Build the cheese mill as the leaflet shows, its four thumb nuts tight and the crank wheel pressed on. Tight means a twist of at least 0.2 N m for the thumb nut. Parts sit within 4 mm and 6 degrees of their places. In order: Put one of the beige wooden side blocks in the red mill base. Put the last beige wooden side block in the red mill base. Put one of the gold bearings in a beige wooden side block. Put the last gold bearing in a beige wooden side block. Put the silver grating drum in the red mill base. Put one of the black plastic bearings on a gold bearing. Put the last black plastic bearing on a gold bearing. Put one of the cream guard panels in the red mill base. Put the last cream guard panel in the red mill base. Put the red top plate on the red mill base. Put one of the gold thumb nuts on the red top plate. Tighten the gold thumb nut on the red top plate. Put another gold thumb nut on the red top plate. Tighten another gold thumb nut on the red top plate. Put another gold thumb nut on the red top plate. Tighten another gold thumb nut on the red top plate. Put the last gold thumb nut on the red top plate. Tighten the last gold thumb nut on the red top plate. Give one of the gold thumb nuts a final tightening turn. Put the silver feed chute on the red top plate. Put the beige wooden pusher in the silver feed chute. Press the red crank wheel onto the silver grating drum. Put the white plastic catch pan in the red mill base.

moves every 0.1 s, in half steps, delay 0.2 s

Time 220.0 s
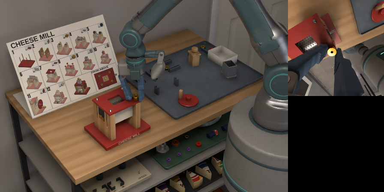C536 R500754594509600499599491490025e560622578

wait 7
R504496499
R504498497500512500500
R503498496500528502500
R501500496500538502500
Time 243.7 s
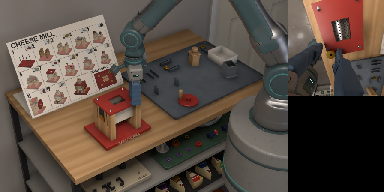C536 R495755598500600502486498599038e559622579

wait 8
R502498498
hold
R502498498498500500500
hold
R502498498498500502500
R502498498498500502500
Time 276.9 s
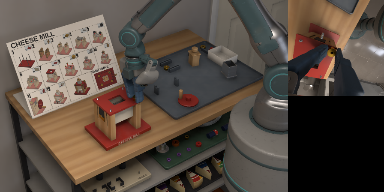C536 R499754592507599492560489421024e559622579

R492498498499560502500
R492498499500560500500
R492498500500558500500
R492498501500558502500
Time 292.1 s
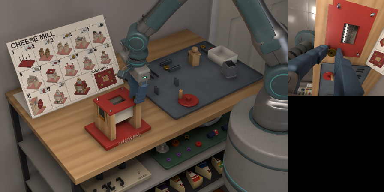C536 R496754597496600509459490591024e561620577

hold
hold
R502498499500500500500
hold
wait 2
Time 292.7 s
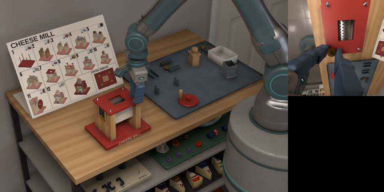C536 R496754598497599510470490595024e561620576

R504498501500500500515
R504498501500500500510
hold
R502496499
hold
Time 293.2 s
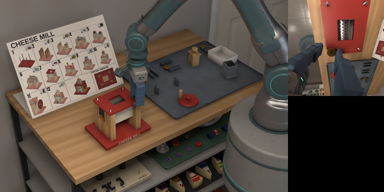C536 R496754598497599510470490595039e561620576

hold
R502496501
R500498506500498500500
R498498508500486500500
R495498503500458500500
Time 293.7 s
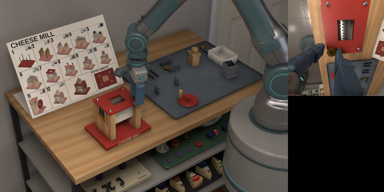C536 R496754598497599510470490595034e561620577

R493498496500434500500
R495498491500422500500
R495498490499420502500
R495496491500422503500
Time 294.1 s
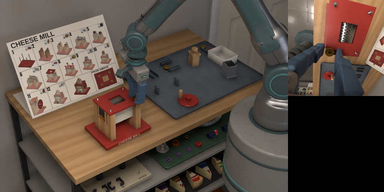C536 R494754598494600508440490579034e561621577

R498496489501422501500
R501496487500420500500
R502498486498420501500
R502498487498422501500
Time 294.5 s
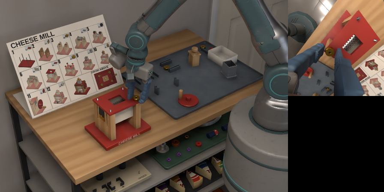C536 R493754596490599504407490534034e562620577

R502498487500422500500
R504498488500420500500
R507498489500420500500
R509496488500422500500
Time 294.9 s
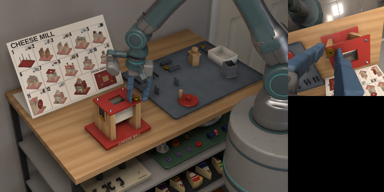C536 R493754593490600498403490478034e562620578

R511496489499422502500
R511498490499420502500
R513498493498420499500
R514498495499422499500
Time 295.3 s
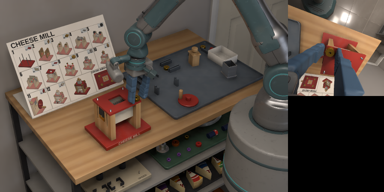C536 R494754591493599493430490429034e562620578

R515496497500422500500
R514498497500420500500
R516496497500420500500
R514498500500422500500
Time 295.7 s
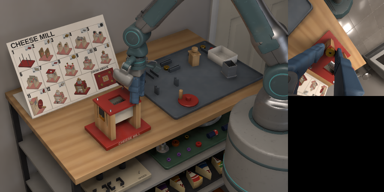C536 R497754590498599490480490403034e561621579

R514498502500422500500
R514498504500422500500
R513498506500422500500
R512498507500422500500
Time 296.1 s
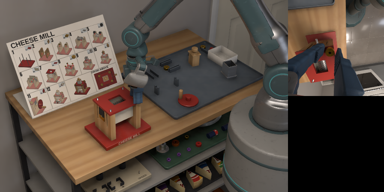C536 R499754590504599491536490407034e560622579

R512498507500420500500
R512498510500420500500
R509498510500422500500
R508498512502422499500
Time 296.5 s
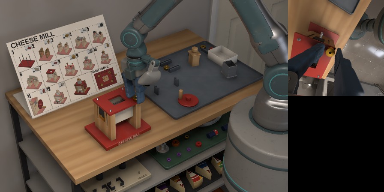C536 R501755592508599494581490442034e560622579

R505498511502422499500
R504498511500422500500
R502498510500422500500
R498498510500422500500
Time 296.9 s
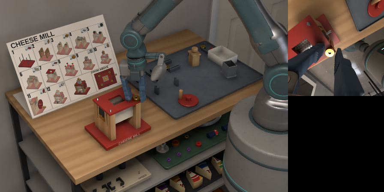C536 R502755594511599500599489494034e559622578

R497496508500420500500
R496496507500420500500
R496496505501434503500
R496498502502464501500
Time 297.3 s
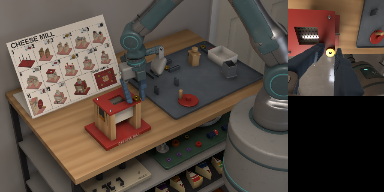C536 R501755596509599505586489549034e559622577

hold
R501498498
hold
hold
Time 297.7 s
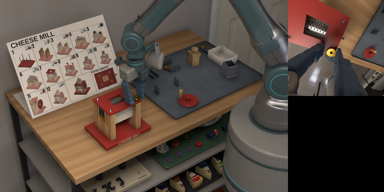C536 R500755597508599507573489568034e559622577

hold
R503498500499500502492
hold
R503496500
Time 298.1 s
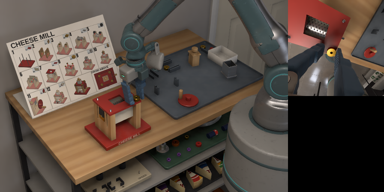C536 R500755597508599507573490568034e559622577

hold
hold
hold
R503498500500500500474
hold
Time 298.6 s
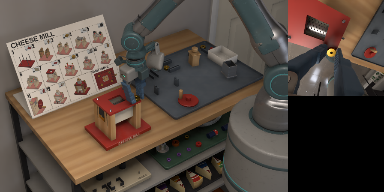C536 R500755597507599507573490568026e559622577

hold
hold
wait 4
R504498498500512500500
R505498497500524500500
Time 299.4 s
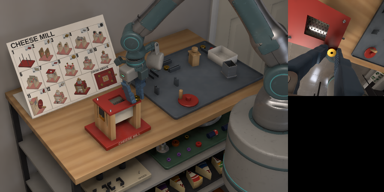C536 R500755597507599507573490568024e559622577

R505498497500530500500
R507500498500530500500
R507500497500530500500
R504500498500528500500
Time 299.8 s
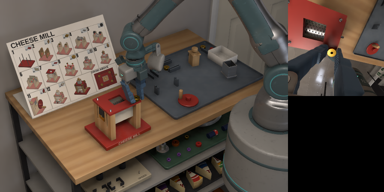C536 R500755596509599506583490555024e559622577

R504500497500528500500
R503498497500530500500
R504498495500530500500
R506498496500530500500
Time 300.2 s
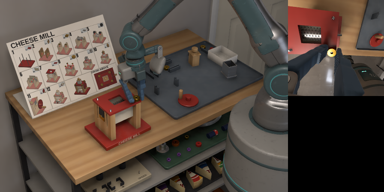C536 R500755596510599504592490537024e559622577

R505498495500530500500
R505498497500530500500
R503498496500530500500
R502498496500528500500
